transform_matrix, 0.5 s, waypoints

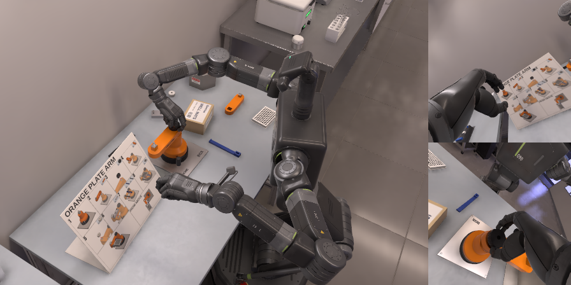R 483 -105 187, -1 0 -100, -94 34 1, 46, tips 15 16 124, 24 77 126, 6 76 126, -10 40 66, -21 39 59. L 400 370 372, 51 -14 -85, -82 22 -53, 30, tips 15 -24 124, 24 -69 126, 6 -69 125, -10 -40 66, -22 -40 59. Base. Camera 222 1128 1423, 5 -69 -73, -99 -14 7
right matrix: -0.336 -0.942 -0.006 0.483 -0.942 0.336 -0.001 -0.105 0.003 0.005 -1.000 0.187; gripper: 0.046; thumb: 0.015 0.016 0.124; index: 0.024 0.077 0.126; middle: 0.006 0.076 0.126; ring: -0.010 0.040 0.066; little: -0.021 0.039 0.059
left matrix: -0.259 -0.819 0.513 0.400 -0.966 0.220 -0.137 0.370 -0.001 -0.531 -0.848 0.372; gripper: 0.030; thumb: 0.015 -0.024 0.124; index: 0.024 -0.069 0.126; middle: 0.006 -0.069 0.125; ring: -0.010 -0.040 0.066; little: -0.022 -0.040 0.059
base: 0.000 0.000 0.000

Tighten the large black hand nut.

right matrix: -0.833 -0.553 -0.001 0.483 -0.553 0.833 -0.002 -0.105 0.002 -0.001 -1.000 0.187; gripper: 0.025; thumb: 0.017 0.036 0.121; index: 0.023 0.065 0.124; middle: 0.006 0.065 0.122; ring: -0.010 0.040 0.063; little: -0.021 0.039 0.057
left matrix: -0.259 -0.818 0.514 0.401 -0.966 0.220 -0.136 0.370 -0.002 -0.532 -0.847 0.372; thumb: 0.015 -0.024 0.125
